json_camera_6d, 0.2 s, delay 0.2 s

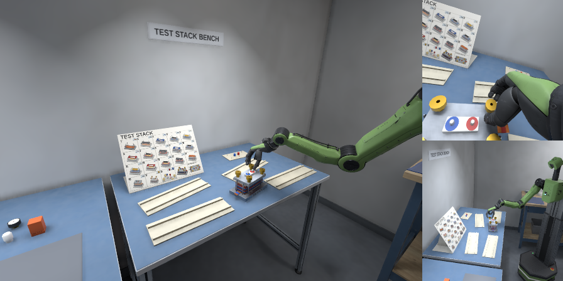R 212 129 1006, -29 94 20, -39 -30 87, 36, tips 14 21 124, 25 72 126, 6 72 125, -10 40 64. Base. Camera 559, 1 -95 -32
{"arm": {"position": [0.212, 0.129, 1.006], "rotation": [-0.876, -0.172, -0.451, -0.388, -0.305, 0.870], "gripper": 0.036, "thumb": [0.014, 0.021, 0.124], "index": [0.025, 0.072, 0.126], "middle": [0.006, 0.072, 0.125], "ring": [-0.010, 0.040, 0.064]}, "base": [0.000, 0.000, 0.000]}

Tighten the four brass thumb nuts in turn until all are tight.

{"arm": {"position": [0.213, 0.117, 1.002], "rotation": [-0.875, -0.163, -0.456, -0.395, -0.305, 0.867], "gripper": 0.035, "thumb": [0.014, 0.021, 0.124], "index": [0.024, 0.072, 0.126], "middle": [0.007, 0.072, 0.125], "ring": [-0.010, 0.041, 0.066]}, "base": [0.000, 0.000, 0.000]}
